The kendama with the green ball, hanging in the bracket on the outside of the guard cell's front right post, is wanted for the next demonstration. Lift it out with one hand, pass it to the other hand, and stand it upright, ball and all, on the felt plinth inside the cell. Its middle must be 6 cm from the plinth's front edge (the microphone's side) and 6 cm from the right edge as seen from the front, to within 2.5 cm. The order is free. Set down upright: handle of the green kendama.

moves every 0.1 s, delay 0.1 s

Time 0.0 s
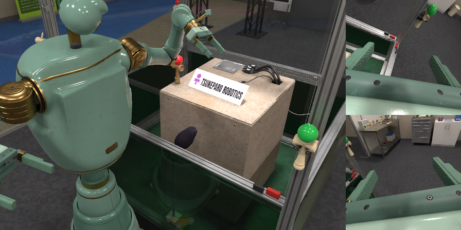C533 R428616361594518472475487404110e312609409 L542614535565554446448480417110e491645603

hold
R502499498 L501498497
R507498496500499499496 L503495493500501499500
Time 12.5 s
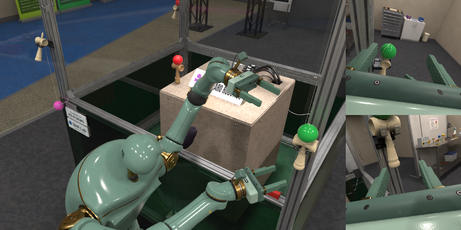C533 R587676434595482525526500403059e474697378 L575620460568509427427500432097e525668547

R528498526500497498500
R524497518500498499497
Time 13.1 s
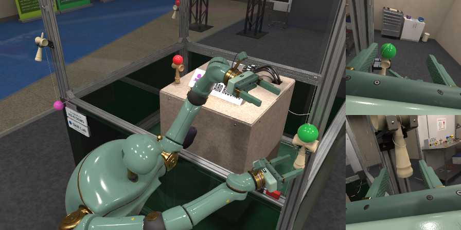C533 R603675445593479529530500405060e486702400 L575620460568509427427500432097e525668547

R510496503
R505497502
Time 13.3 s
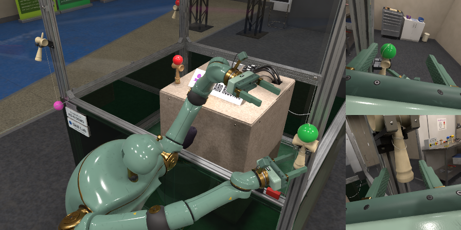C533 R606674446593479529530500405060e488702407 L575620460568509427427500432097e525668547

hold
hold
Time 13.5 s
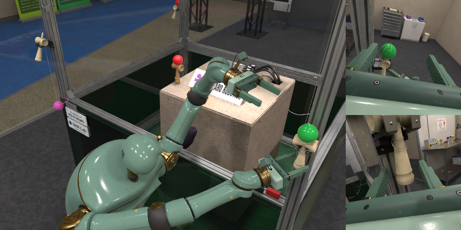C533 R607674447593479529530500405060e488702410 L575620460568509427427500432097e525668547

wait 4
R498499500
hold
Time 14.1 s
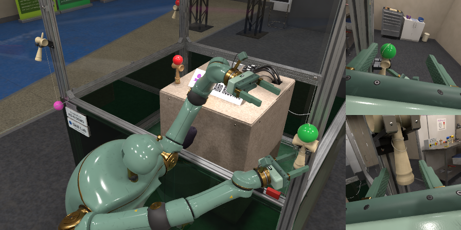C533 R607674447593479529530500404060e488702410 L575620460568509427427500432097e525668547

hold
hold
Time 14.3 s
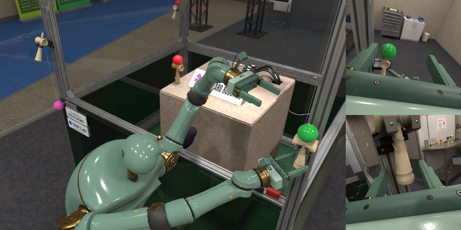C533 R607674447593479529530500404060e488702410 L575620460568509427427500432097e525668547

R500499500500500500460
R499499500500500500460
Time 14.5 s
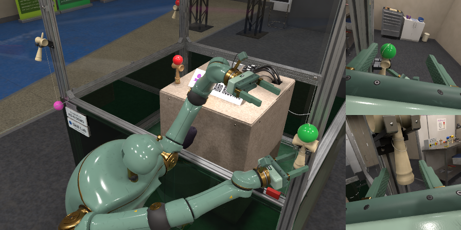C533 R607674447593479529530500404060e488702410 L575620460568509427427500432097e525668547

R499499501500500500460
R499499501500500500490
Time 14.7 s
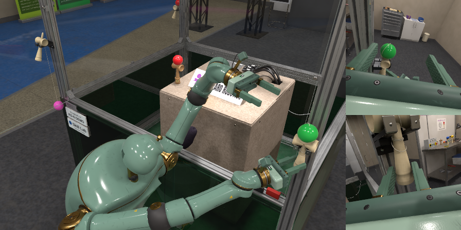C533 R607674446593479529530500404032e488702410 L575620460568509427427500432097e525668547

R499498501500500500490
R498496500499499501490
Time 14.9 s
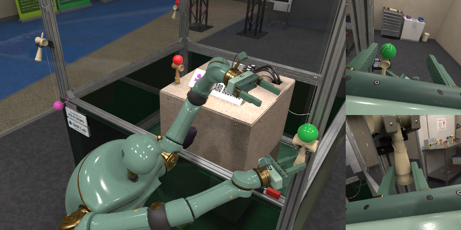C533 R607674447593479529530500404031e488702410 L575620460568509427427500432097e525668547

R497493498497499501500
R496491497496500502500
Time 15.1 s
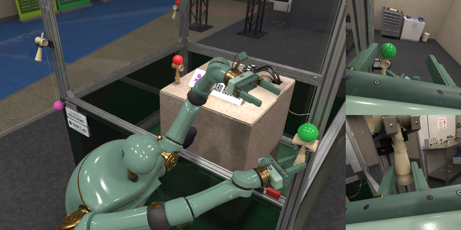C533 R607673446593480530530500405031e488701410 L575620460568509427427500432097e525668547

R495490496497501502500
R495490496497500502500
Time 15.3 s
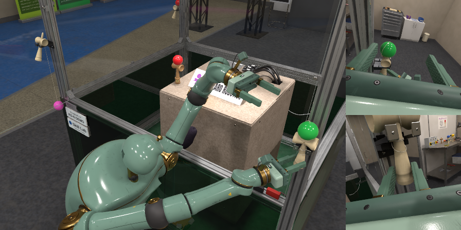C533 R606672446594483530530497405031e487698411 L575620460568509427427500432097e525668547

R496491496497500502500
hold
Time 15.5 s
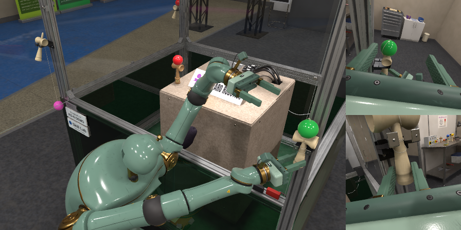C533 R605670445594485531530496405031e485695411 L575620460568509427427500432097e525668547

R499497500
hold
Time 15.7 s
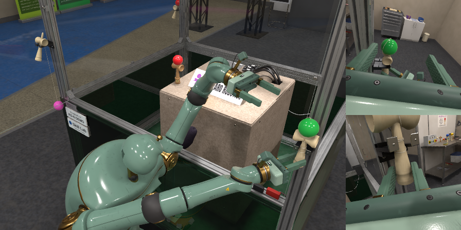C533 R605669444594486531530495405031e484693412 L575620460568509427427500432097e525668547

hold
hold
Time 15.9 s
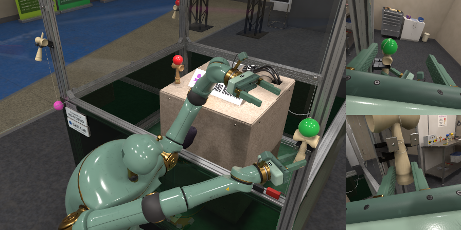C533 R605669444594486530530495405031e484693412 L575620460568509427427500432097e525668547

hold
hold
R497499498
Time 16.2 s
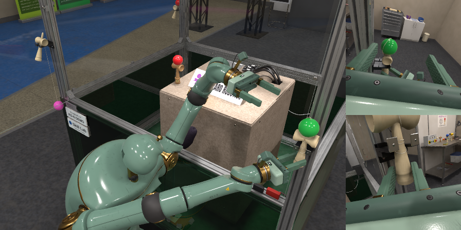C533 R605669444594486530530495405031e484693412 L575620460568509427427500432097e525668547

R494499494
R490499488 L497501498500502500500
